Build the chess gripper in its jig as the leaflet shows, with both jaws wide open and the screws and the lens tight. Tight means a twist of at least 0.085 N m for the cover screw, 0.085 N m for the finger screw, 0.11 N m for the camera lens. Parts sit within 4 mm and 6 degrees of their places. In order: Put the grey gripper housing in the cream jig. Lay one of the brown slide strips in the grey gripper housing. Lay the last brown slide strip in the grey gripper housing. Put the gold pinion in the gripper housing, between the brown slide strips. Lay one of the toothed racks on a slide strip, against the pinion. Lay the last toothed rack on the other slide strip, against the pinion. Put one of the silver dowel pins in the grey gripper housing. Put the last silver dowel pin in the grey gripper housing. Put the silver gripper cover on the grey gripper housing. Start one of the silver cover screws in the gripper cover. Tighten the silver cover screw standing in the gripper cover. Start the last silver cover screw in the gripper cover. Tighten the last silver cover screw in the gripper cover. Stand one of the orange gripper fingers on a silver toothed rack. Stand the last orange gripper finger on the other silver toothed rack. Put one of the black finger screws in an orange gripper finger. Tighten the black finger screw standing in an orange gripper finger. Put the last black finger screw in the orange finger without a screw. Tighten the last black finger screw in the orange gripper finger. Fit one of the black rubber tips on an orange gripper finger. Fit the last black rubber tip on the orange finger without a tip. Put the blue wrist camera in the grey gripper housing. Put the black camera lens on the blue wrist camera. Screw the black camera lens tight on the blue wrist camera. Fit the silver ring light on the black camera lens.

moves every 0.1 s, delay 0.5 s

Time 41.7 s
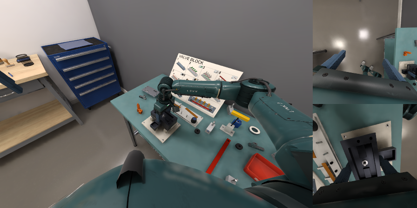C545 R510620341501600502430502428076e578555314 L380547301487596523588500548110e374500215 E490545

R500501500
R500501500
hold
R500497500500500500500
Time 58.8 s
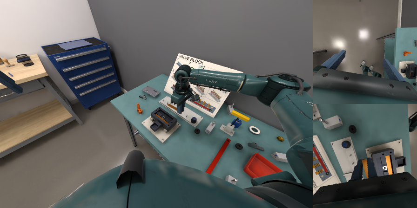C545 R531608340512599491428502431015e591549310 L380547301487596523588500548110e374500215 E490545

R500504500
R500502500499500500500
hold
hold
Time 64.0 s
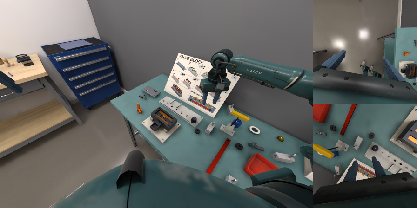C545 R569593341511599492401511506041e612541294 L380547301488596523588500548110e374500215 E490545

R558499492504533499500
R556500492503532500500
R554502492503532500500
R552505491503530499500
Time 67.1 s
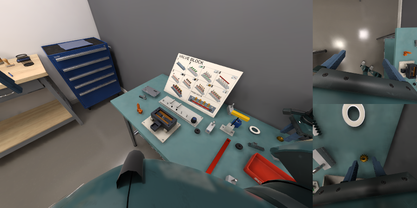C545 R665627316500600498540502592041e630540260 L380547301487596523588500548110e374500215 E490545

hold
hold
R500500500500500500460
hold
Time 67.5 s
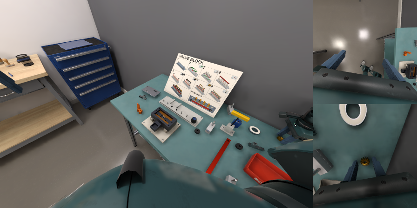C545 R665633315500600498540502592041e629542261 L380547301487596523588500548110e374500215 E490545

hold
hold
hold
hold
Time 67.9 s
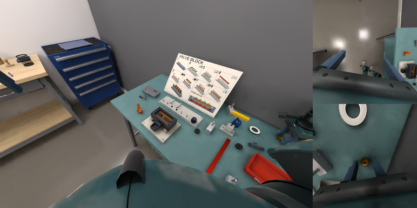C545 R665634315500600498540502592041e629542262 L380547301487596523588500548110e374500215 E490545

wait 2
R500494500
R499488502
R491481507
R482478513
R476476515
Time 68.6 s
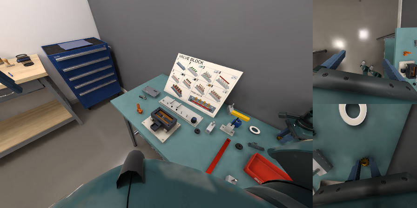C545 R665634315500600498540502592026e629542262 L380547301487596523588500548110e374500215 E490545

R472476514
R469473511
R466470508
R463469504
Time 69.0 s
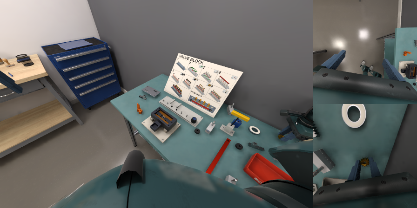C545 R664630316500600498540502592026e630540259 L380547301487596523588500548110e374500215 E490545

R459469501
R456470498
R456470497
R456469497e501501493
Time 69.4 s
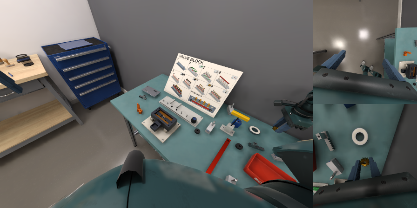C545 R651618322500600498540502592026e631538255 L380547301487596523588500548110e374500215 E490545

R458469498
R462472499
R467477499
R476484499
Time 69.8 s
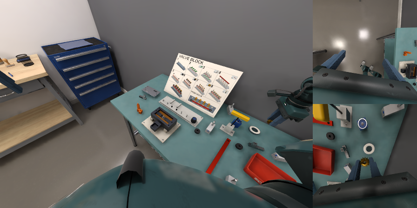C545 R634604323501600499540501592026e631535249 L380547301487596523588500548110e374500215 E490545

R486490500
R494496500
R498499500500500500500
hold
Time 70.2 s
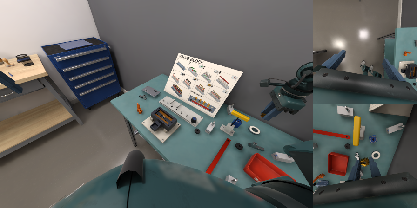C545 R618593322501600499540501592026e632535248 L380547301487596523588500548110e374500215 E490545

hold
B500501499
B502504498
B505508496
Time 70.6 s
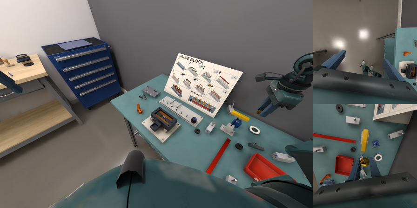C545 R609586321500600498540502592026e631535249 L380547301487596523588500548110e374500215 E490545

B507513494
B509518492
B511522490
B513525488
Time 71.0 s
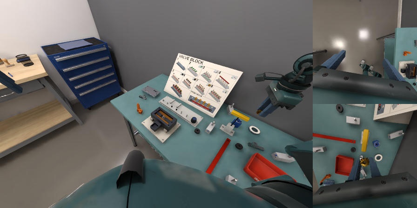C545 R609586321500600498540501592026e631535249 L380547301487596523588500548110e374500215 E490545

B514528486
B516531485
B517533483
B519535483
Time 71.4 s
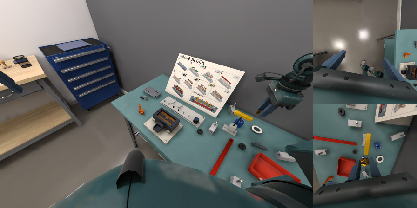C545 R614586323500600498541502591026e635535250 L385547306488596523588500547110e377500220 E490545

B519536482
B520537482
B520537481
B520538482
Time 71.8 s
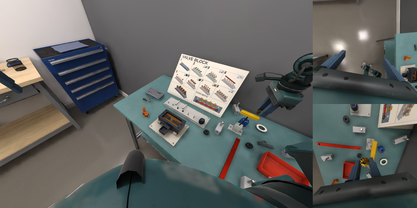C545 R608586322500600498541501591026e631535250 L379547307488596524588500547110e373500220 E490545

B519537482
B518535483
B517533484
B516531485
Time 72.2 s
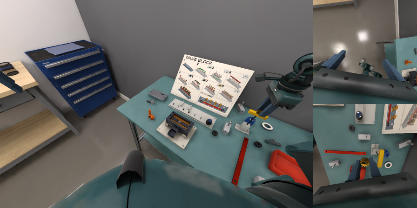C544 R609586325500600498541501591026e632534253 L379546308488596523588500547110e375499221 E490545

B515528486
B513524488
B511521490
B508517491
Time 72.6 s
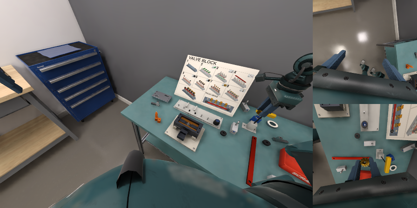C545 R607586328500600498541501591026e630535256 L378547310488596523588500548110e373500223 E490545

B506513493
B504509496
hold
hold
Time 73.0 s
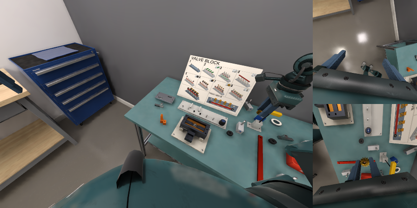C546 R612589324500600498542501591026e634537252 L383549309488596523588500547110e376502222 E490545

hold
hold
hold
R494499501500495500500
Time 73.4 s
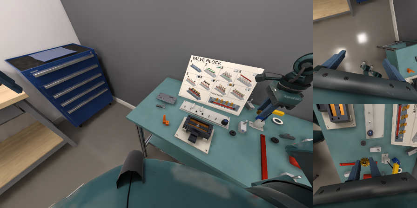C545 R612584322500600498540501591026e634533250 L383545304488596523588500548110e377498218 E490545

R487498502500489500500
R475497503500479500500
R466497504500471500500
R460502504500465500500
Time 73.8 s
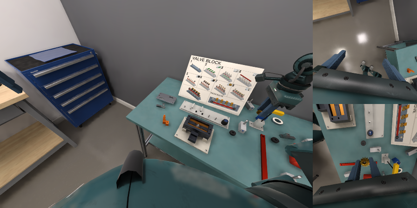C545 R612584322500600498540501591026e634533250 L383545304488596523588500548110e376498218 E490545

R458508505500461500500
R457515506500458500500
R456520506500457500500
R456524506499458500500
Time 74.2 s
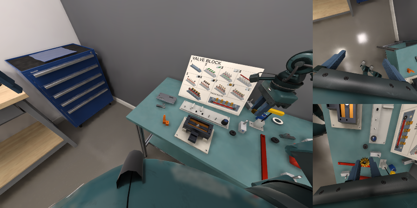C545 R604583323501600499518501598026e634533253 L383545304488596523588500548110e376498218 E490545

R457525505500460501500
R459526504500463501500
R462527504500466500500e485512530
R466529503500471500500
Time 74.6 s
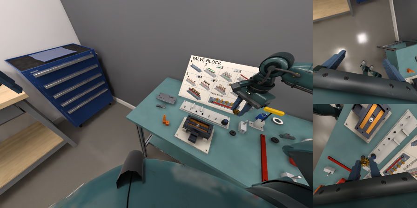C545 R587588324502600499460502592026e632536263 L383545304488596523588500548110e377498218 E490545

R470528503501476501500
R478525501500483501500
R486520501500490500500
R494513501500495500500
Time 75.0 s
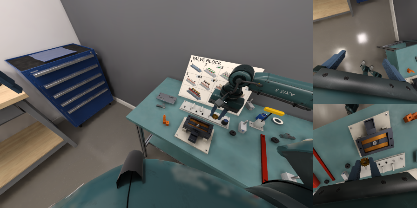C545 R570599326502600499416502554026e627542277 L383545304488596523588500548110e377498218 E490545

R498507501
hold
hold
hold
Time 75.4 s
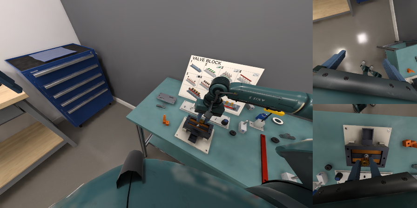C545 R559610327502600500403502525026e621547286 L383545304488596523588500548110e377498218 E490545

hold
hold
hold
hold
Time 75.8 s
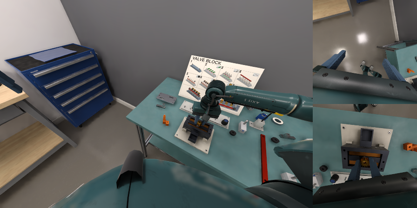C545 R558613327502600500403502522026e619549288 L383545304488596523588500548110e377498218 E490545

R501500500
hold
R501501500
R502502501
R502504501
R501505500
R501505500
R501505501
R501506501
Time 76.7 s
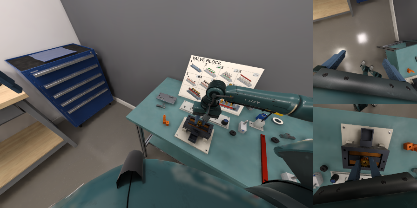C545 R558613327502600500403502522026e620549288 L383545304488596523588500548110e377498218 E490545

R501500500
hold
hold
hold
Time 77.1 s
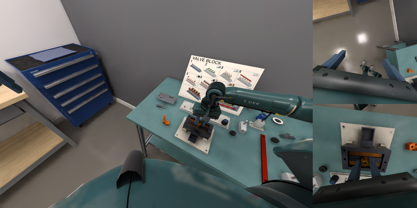C545 R559615327502600500403502522026e620549287 L383545304488596523588500548110e377498218 E490545

hold
hold
hold
R501500501
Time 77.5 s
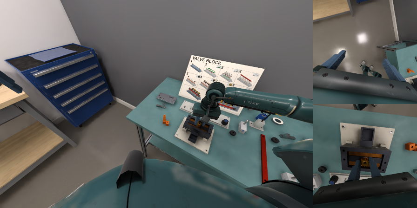C545 R559616327501600500402501522026e620550287 L383545304488596523588500548110e377498218 E490545

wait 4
R501501501
hold
hold
R502502501
R501504501
R501505501
R501505501
R501505501
R501505501
hold
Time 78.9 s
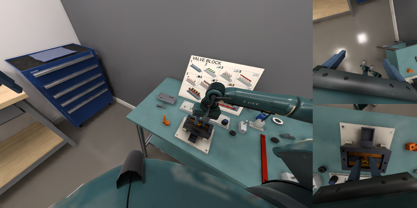C545 R559616327501600500402501522026e620550288 L383545304488596523588500548110e377498218 E490545

hold
hold
hold
hold
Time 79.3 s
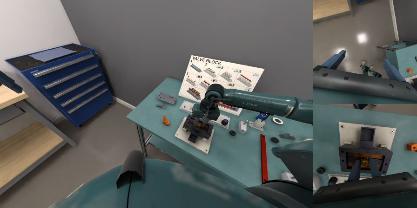C545 R559618328502600500403501522026e619550288 L383545304488596523588500548110e377498218 E490545

R500500500500500500500
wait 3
R500500500500500500515
R500500500500500500507
hold
hold
R500500500
hold
hold
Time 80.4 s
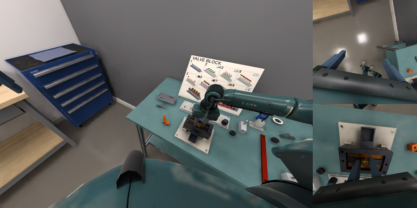C545 R559618327502600500403501522029e619550288 L383545304488596523588500548110e377498218 E490545

hold
R501498500
R501495501
R498489503501502500500
R495486506501505500503
R489488511500511500500
R484491517500517500493
R480493521500521500500
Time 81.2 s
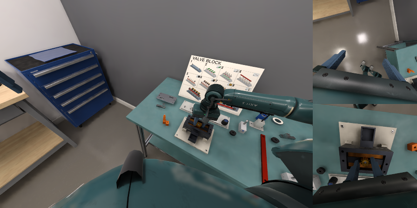C545 R559618327502600500403502522033e619550287 L383545304488596523588500548110e377498218 E490545

R478494524500524500500
R475496527500527500500
R472498530500531500500
R469500532500535500500
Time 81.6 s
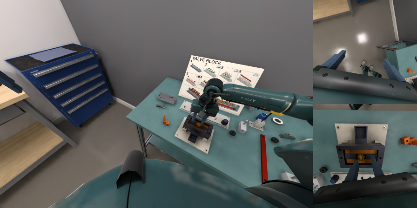C545 R556613330501600501405501531036e618550290 L383545304488596523588500548110e377498218 E490545

R466501534500539500500
R465503536501540500500
R466506537501539500500
R468509535501536500500
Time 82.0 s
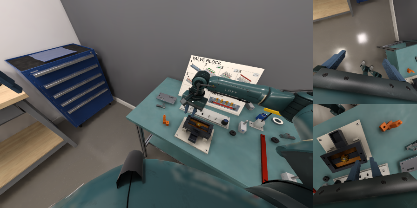C545 R546610340502600500422501562029e608553300 L383545304488596523588500548110e376498218 E490545

R470511532501532500500
R474513528501527500500
R477513525501522500500
R483511519501516500500
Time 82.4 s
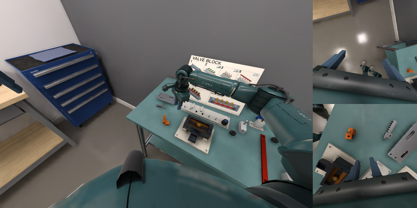C545 R529611357501600498473502596029e591556311 L383545304488596523588500548110e377498218 E490545

R489507512501510500500
R495503506
hold
hold
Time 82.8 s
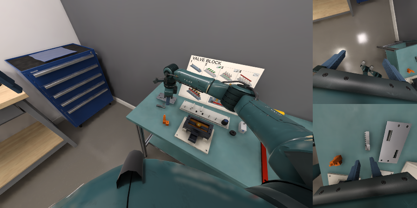C545 R516616371501600498519502598029e572558317 L383545304488596523588500548110e377498218 E490545

R501500500500500500500
hold
hold
hold
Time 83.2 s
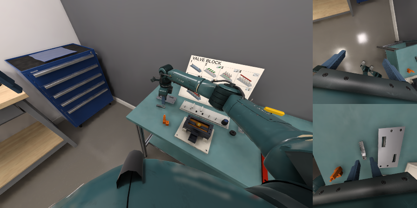C545 R512619376501600498531502595029e561558318 L383545304488596523588500548110e377498218 E490545

R499505500
R499509500
R499514500
R499516500500501500500
R498515500
R499512500
R500509500
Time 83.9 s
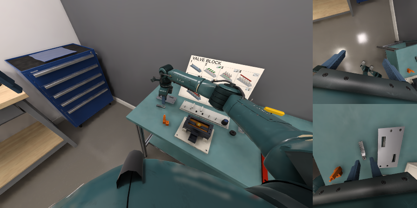C545 R512619376500600498531501595029e561559318 L383545304488596523588500548110e377498218 E490545

R500506500
hold
hold
R500500500500500500471
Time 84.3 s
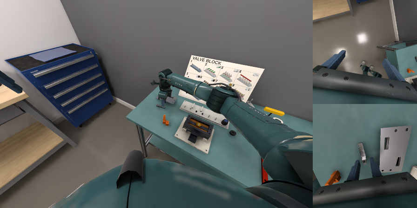C545 R511626376500600498532502595029e559561318 L383545304488596523588500548110e377498218 E490545

hold
hold
hold
hold
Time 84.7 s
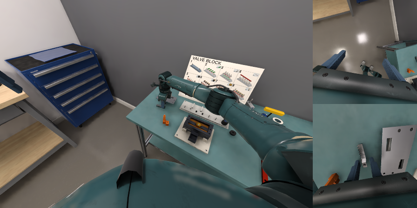C545 R511628376501600498532502595029e558562317 L383545304488596523588500548110e377498218 E490545

hold
hold
hold
R502492498500495500500
